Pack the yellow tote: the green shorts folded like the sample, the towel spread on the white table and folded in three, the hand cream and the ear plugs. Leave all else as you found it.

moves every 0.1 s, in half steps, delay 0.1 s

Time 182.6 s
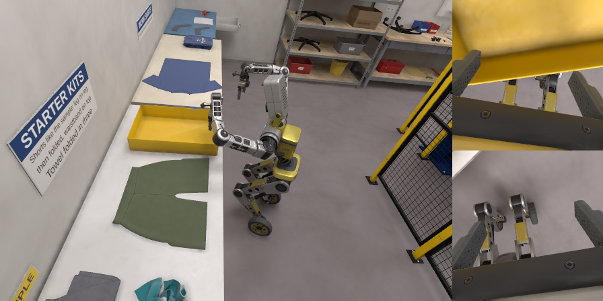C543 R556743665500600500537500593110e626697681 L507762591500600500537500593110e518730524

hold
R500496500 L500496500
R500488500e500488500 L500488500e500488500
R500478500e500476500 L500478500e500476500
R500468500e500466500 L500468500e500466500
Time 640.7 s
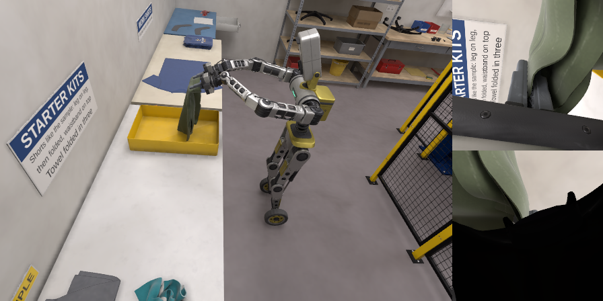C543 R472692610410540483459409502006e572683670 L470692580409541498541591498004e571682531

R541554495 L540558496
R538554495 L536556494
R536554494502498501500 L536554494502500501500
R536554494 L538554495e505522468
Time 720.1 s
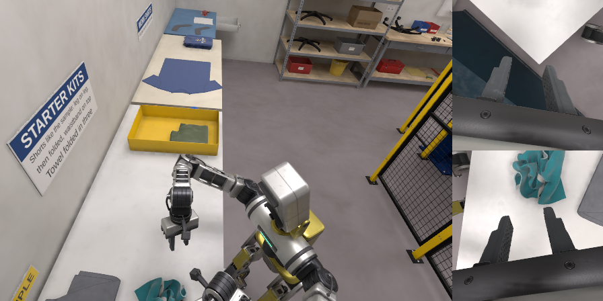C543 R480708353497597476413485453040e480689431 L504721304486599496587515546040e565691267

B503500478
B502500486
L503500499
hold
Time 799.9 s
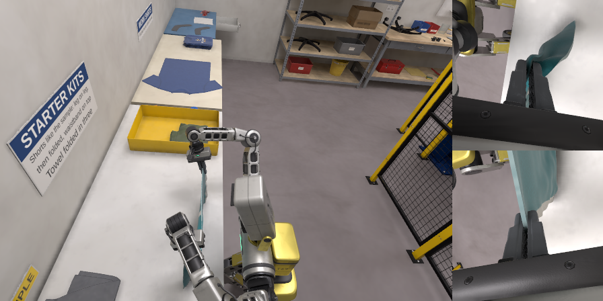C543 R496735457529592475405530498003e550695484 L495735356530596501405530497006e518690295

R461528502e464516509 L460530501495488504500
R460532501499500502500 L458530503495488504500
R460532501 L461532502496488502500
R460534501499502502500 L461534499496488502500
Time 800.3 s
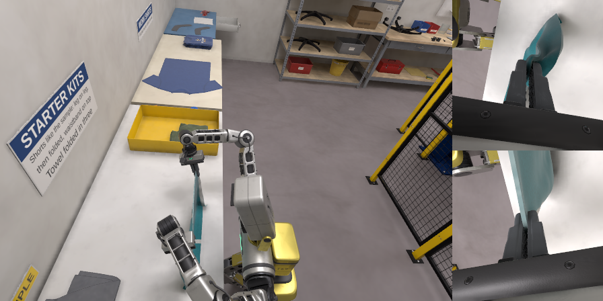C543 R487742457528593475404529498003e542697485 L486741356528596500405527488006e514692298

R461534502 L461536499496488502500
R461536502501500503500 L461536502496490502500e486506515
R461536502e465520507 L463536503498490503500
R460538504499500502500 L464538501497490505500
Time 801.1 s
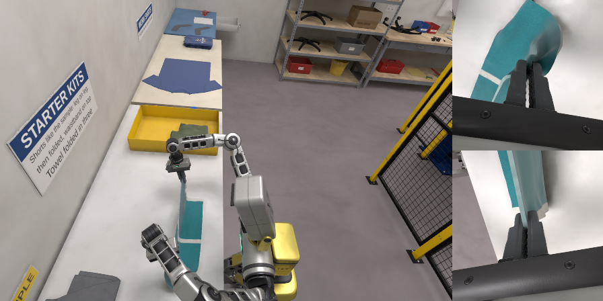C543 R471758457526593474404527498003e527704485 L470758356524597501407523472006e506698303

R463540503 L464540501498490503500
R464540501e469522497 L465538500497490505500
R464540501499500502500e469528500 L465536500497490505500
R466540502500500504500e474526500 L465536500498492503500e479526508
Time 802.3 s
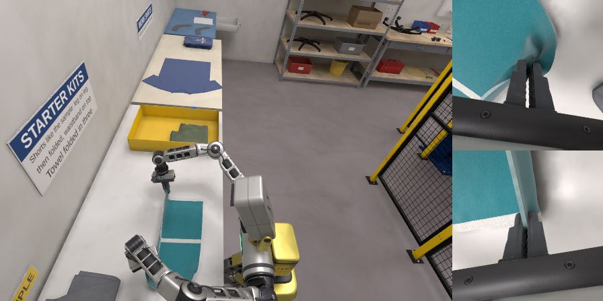C543 R449782458518594473402518498003e509717480 L448781356515599500413513453006e494712310

R472530499500500504500 L472528499498492503500
R474530500499500506500 L472526499500492504500
R476528501 L474524500500492504500
R474524500500500504500 L477524500498492503500
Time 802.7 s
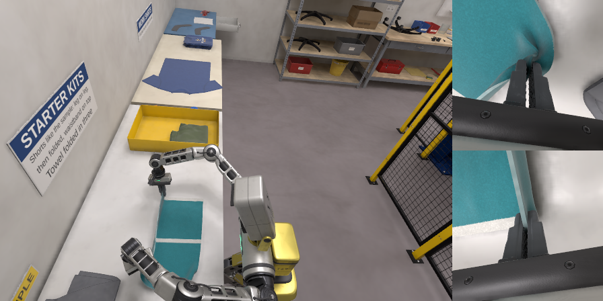C543 R443788458516595472401516498003e505720478 L443786356513599500415511448006e491717313

R475524499501500505500 L477522500498492503500
R478524501 L478520501501494503500
R481520500501500503500 L481516500501494503500
R488512500 L487510499
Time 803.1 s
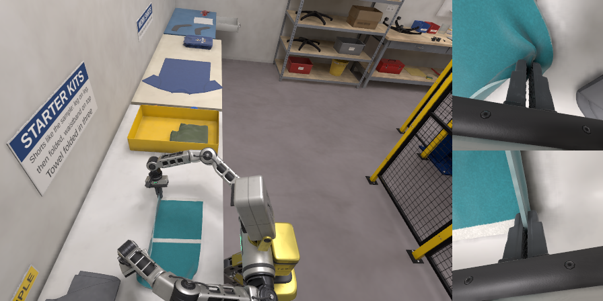C543 R438793458513595472401514498003e501724476 L438791356511599501418509443006e490721315

R497504501501500503500 L496504500
R499500502
hold
hold
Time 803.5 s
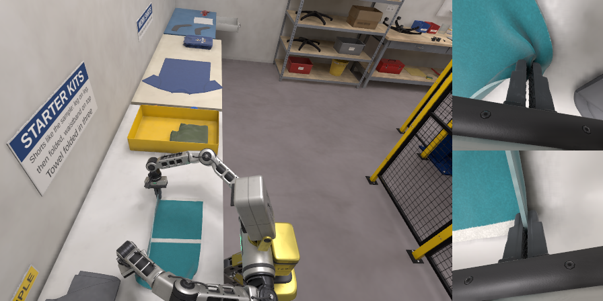C543 R438794458512595473401512498003e501724476 L437791356510599500418509443006e489721315

hold
hold
R500500500500500500527 L500500500500500500524
hold
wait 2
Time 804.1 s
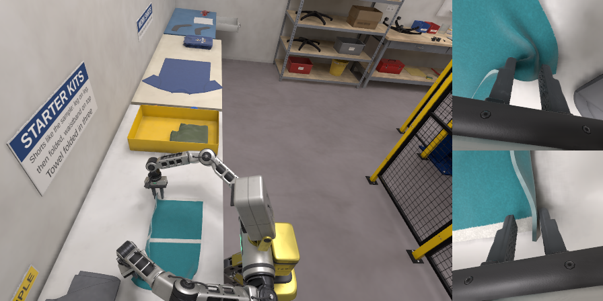C543 R438794458513595473401513498030e501724476 L437791356510599500418509443030e489721315

hold
hold
hold
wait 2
R496482502499500502504 L494478499501508503505e504486505
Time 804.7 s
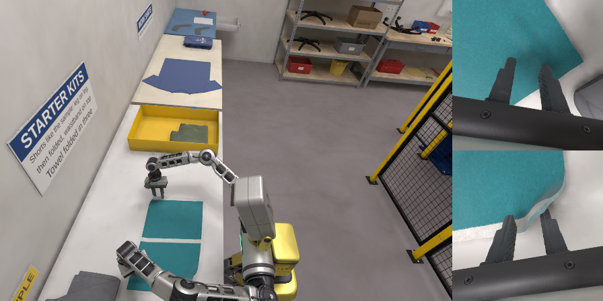C543 R438794458512595473401513498030e501724476 L437791356510599500418509443030e489721315

R492464505500500504509 L488456500501516505511
R492450505499502506500 L487442502500522507500
R493446503501502505504 L490442501500526507503
R496442502504504505500 L493442500501530505500
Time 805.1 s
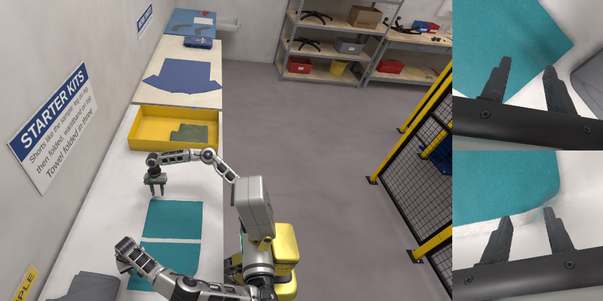C543 R436784459509596472400509499043e503721476 L435780356506600500410505456044e491717316

R502440501506506506503 L498442499501534505503
R511438497507508504500 L503444499501536503500
R516438496508510502500e529476513 L505444499501536503500
R521438492510512504500e532476517 L505448499501536503500
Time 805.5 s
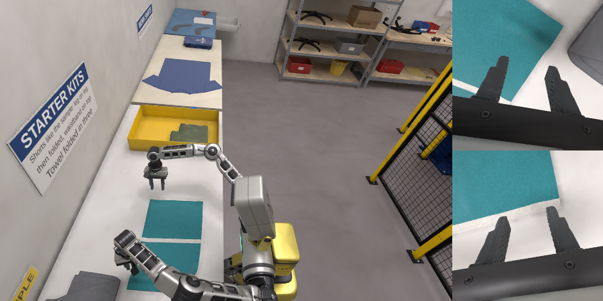C543 R438771458504597477400505505046e508714477 L435768356503600499402502481047e493713315

R526442488509512505504e537470513 L509454501501536503503
R530446486507510504500 L513462501501534503500
R534452486508508502500 L514470499501530503500e512480491
R533458488506508501500 L514476499502526501500e512480491
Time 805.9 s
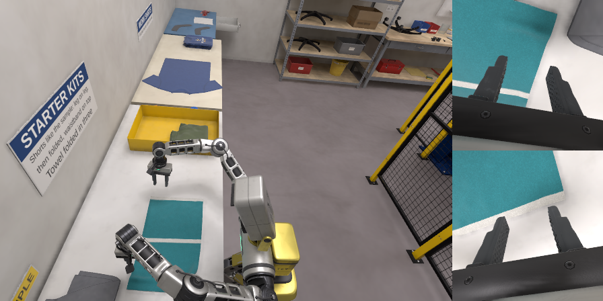C543 R445759456499598483401501513050e516708480 L438760356500600500400500506050e496709314

R531464488505506503500 L516482500500522500500
R517480492 L509490501500512500500
R507494497 L503498499500504500500
hold
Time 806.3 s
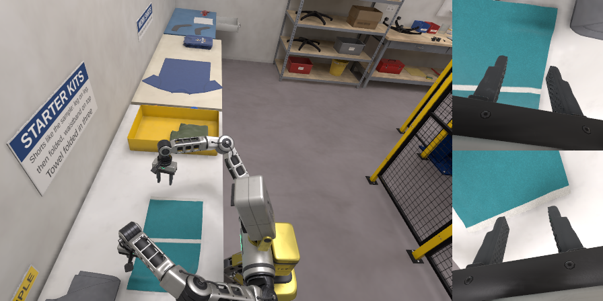C543 R449755454497599485401499516050e520705481 L440757356500600500401500516050e497707313

L500500500
hold
hold
L507502500500508500500
L514504499500516500503
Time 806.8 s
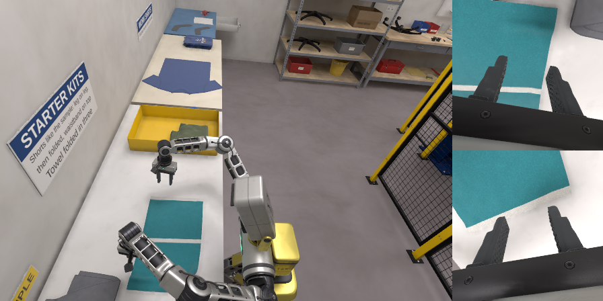C543 R449755454497599485401500516050e520705481 L440757356500600500402500518050e497706312

L517504499500520500500
L519504500500522500496
L522504499500524500500
L522506499500526500500
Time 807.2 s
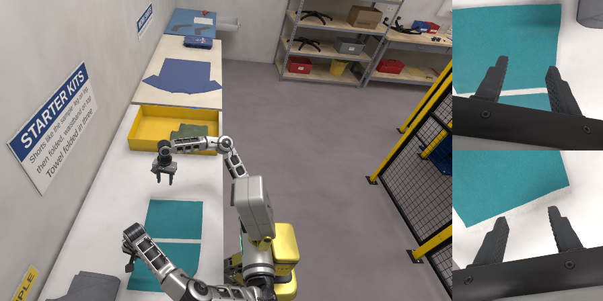C543 R449755454497599485401500516050e520705481 L444758356500600500406500534048e498706308

L523508497500526500500
L524508499500528500500
L526508500500530500500
L526510500500530500503e507496481
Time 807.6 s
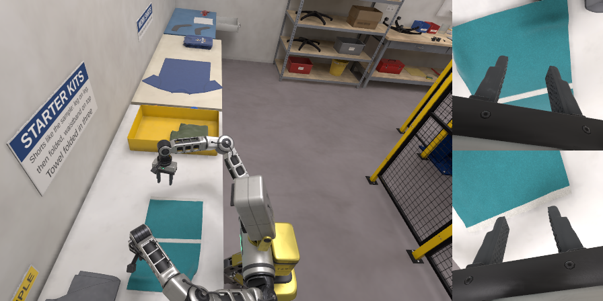C543 R449755454497599485401500516050e520705481 L450760356499600500415500553048e499706304

L526512500501532498500e507496481
L527514498501532498495
L527514498500532500500
L527516498500534500500
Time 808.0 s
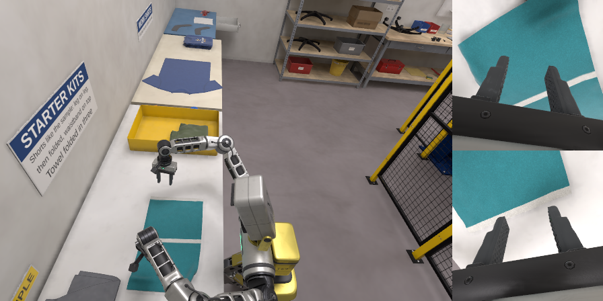C543 R449755454497599485401500516050e520705481 L455763356499600500430499572046e501705299

L527516498500536500500
L526516500500536500500
L526516500500534500500
L527518498499534497503
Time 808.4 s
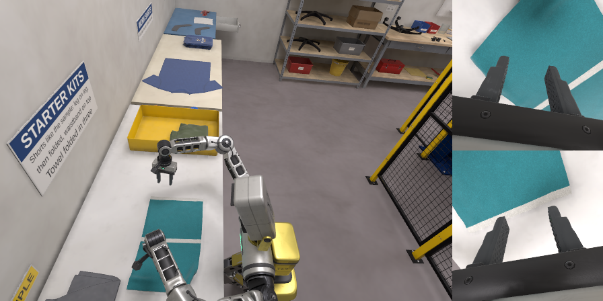C543 R449755454497599485401500516050e520705481 L461766356499600500451499587046e501707295

L525520497499536497500e503506488
L524520499500536500496
L524520499500534500500
L524522499500534500500
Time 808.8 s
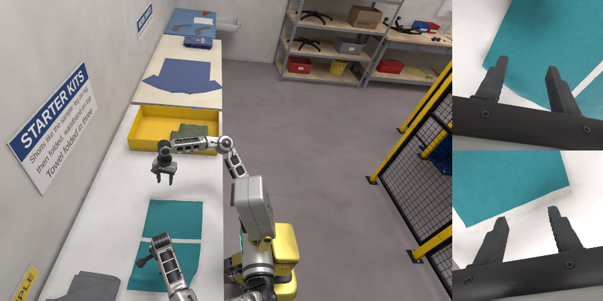C543 R449755454497599485401500516050e520705481 L466770355500600500476500597045e502709292

L523524497500534500500
L523524497500534500500
L522524499500532500500
L520526498500530500500
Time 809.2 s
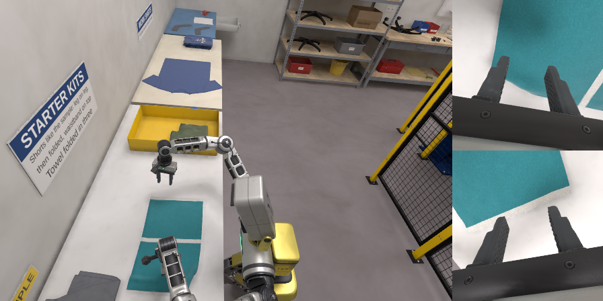C543 R449755454497599485401500516050e520705481 L471776355500600500501500600045e501712290

L520526498500528500500e500508493
L517524499500528500500e499506495
L517524499500528500500e497510493
L517524499501526498500e497512493
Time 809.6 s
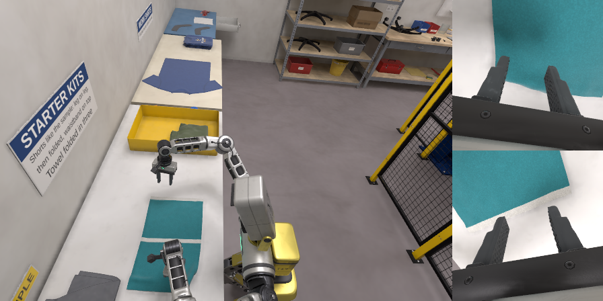C543 R449754454497599485401500516050e520705481 L475781355500600500522500598045e501714288

L515522498500524500500
L514520499500522500500
L512520500500520500500
L510518499500518500500
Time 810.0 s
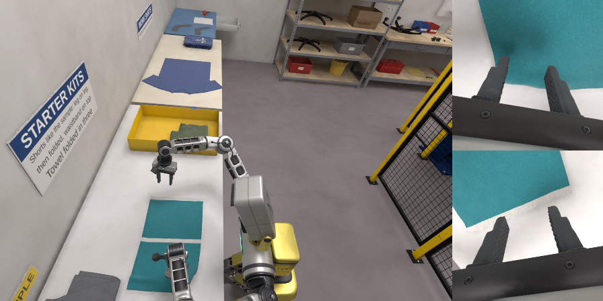C543 R449755454497599485401500516050e520705481 L478786354500600500538500592045e500716287

L505510499500512500500
L503504499
hold
hold
L500510500
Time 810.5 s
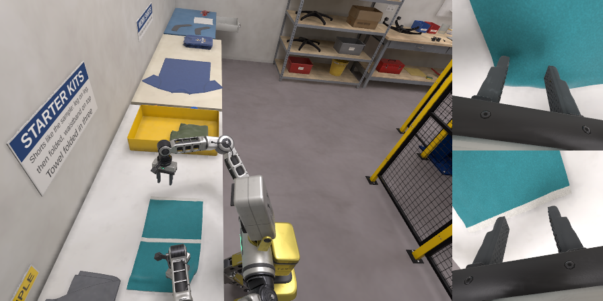C543 R449755454497599485401500516050e520705481 L479787354500600500543500590045e500717287

L503522499
L503530499498500499500
L503532499
L502530501
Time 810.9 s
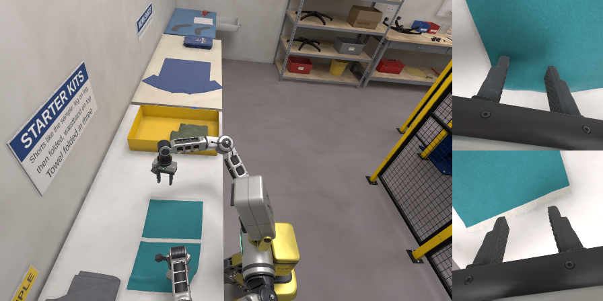C543 R449755454497599485401500516050e520705481 L479792354500600500543500590045e498720287

L503526499
L500516500
L500506500
L500500500
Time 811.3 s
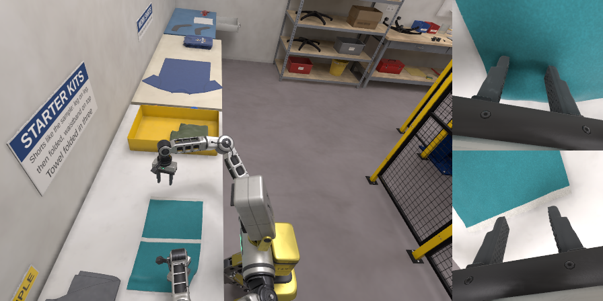C543 R449755454497599485401500516050e520705481 L480796354500600500543500590045e497722287

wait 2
L500502500
L500506500
L500508500
L500508500
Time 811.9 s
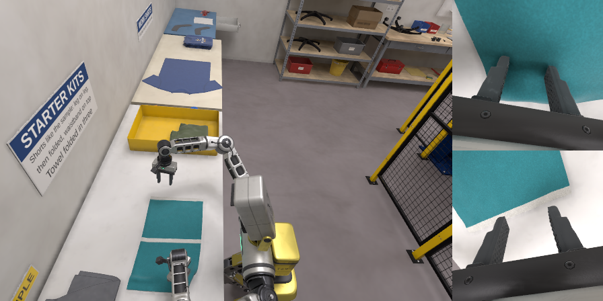C543 R449755454497599485401500516050e520705481 L480797354500600500543500590045e497722287

L500508500
L500508500500500500493
L500506500
L500506500
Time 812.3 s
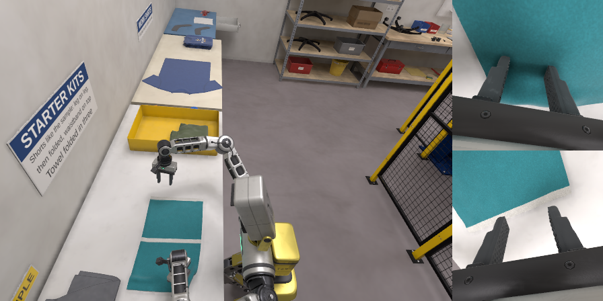C543 R449755454497599485401500516050e520705481 L480799354500600500543500590039e497723288

L500506500
L500506500500500500492
hold
L500506500500500500493
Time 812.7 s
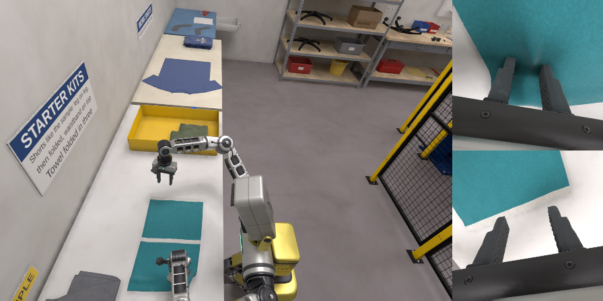C543 R449755454497599485401500516050e520705481 L480799354500600500543500590031e497723288

hold
L501506498500500500493
hold
L501506498500500500493
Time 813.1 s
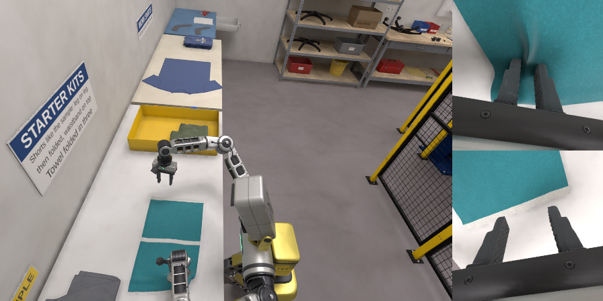C543 R449755454497599485401500516050e520705481 L480799354500600500543500590018e497723287

hold
L500506500499500497495
hold
hold
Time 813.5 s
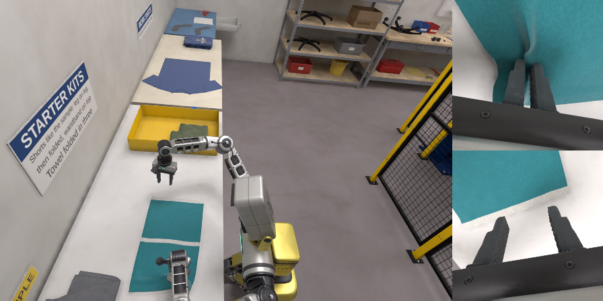C543 R449755454497599485401500516050e520705481 L480799354500600500543500590009e497723288

L501508498500500500500
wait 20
L501510498
hold
L501508498
hold
hold
hold
hold
hold
hold
hold
hold
hold
hold
hold
hold
hold
L501510498
hold
L501508498
hold
hold
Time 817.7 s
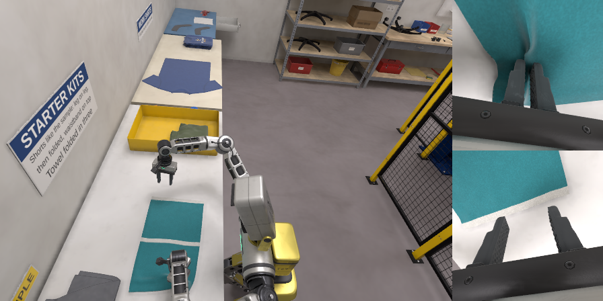C543 R449755454497599485401500516050e520705481 L480799354500600500543500590009e497723287

hold
hold
L501510498
hold
hold
L501508498
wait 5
L500496500499500497500
L498484499500500493500
L497470501499500490500
L497462501500500488495
L497458501500500488500
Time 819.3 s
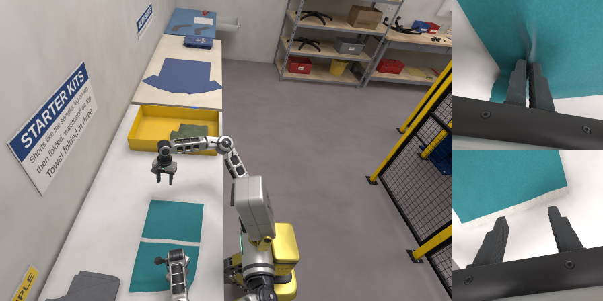C543 R449755454497599485401500516050e520705481 L479794354505600500543498590006e497722287

L497460501498500487500
L496464502499500490500
L497470501501500491500
L498482499
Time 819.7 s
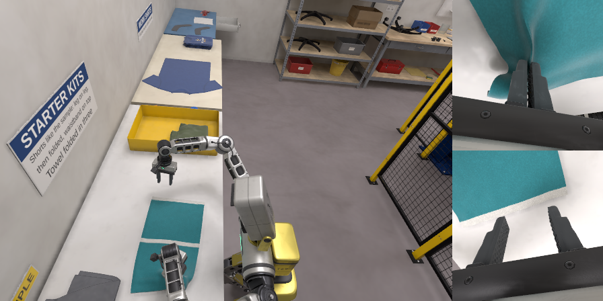C543 R449755454497599485401500516050e520705481 L479786355513599500542494590004e497721288

L500494500499500497500
hold
hold
hold
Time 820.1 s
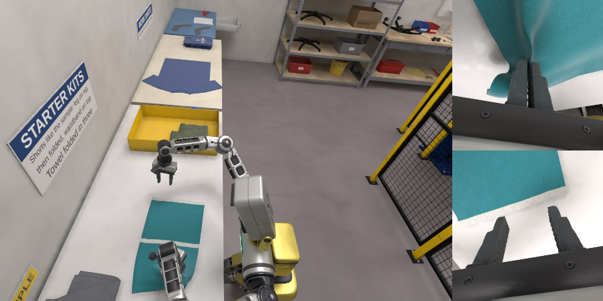C543 R449755454497599485401500516050e520705481 L479784355515599500542494590004e497720289

L501508498501498503500
L504514498500496504500
L504520498500496504500e502498497
L504522498500496504500
